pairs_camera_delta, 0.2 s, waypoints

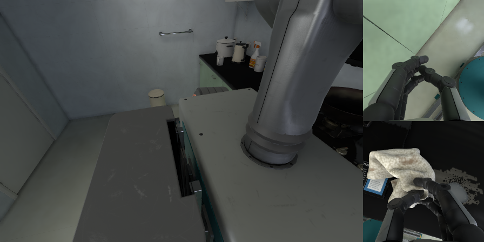R 818 454 297, 52 54 67, 52 42 -74, 0, tips 0 -7 144, 23 -10 141, 0 11 148, -23 -8 140. L 499 421 795, 48 82 31, -68 57 -46, 0, tips 0 -1 141, 23 1 145, 0 -11 150, -23 1 145. Base. Camera 1422, -6 -79 -61

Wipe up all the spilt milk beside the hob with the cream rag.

R: position x=+13 y=+29 z=-39 rotation rx=+2.9 ry=+1.2 rz=-1.3 grip=-1 thumb thumb_x=+0 thumb_y=+22 thumb_z=-14 index index_x=+0 index_y=-2 index_z=-1 middle middle_x=+0 middle_y=-21 middle_z=-8 ring ring_x=+0 ring_y=+0 ring_z=+1 | L: position x=+1 y=+1 z=+0 rotation rx=+0.1 ry=+0.3 rz=-0.5 grip=+1 thumb thumb_x=+0 thumb_y=-2 thumb_z=+0 index index_x=+0 index_y=+0 index_z=-1 middle middle_x=+0 middle_y=+12 middle_z=-5 ring ring_x=+0 ring_y=+0 ring_z=-1 | base forward=+0 left=+0 turn_left=+0.0
